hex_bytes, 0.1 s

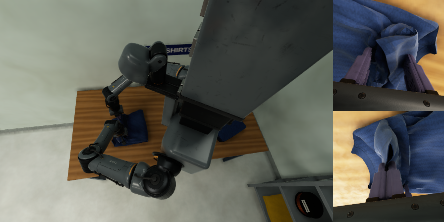R -280 1139 497, 2 99 -10, 97 0 25, 4. L -249 1207 371, -3 99 10, -97 -1 -26, 56. Base. Camera 1271, 7 89 44, 100 -8 0

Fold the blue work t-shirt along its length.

800800800800800800F91800800800800800800CBD800800800
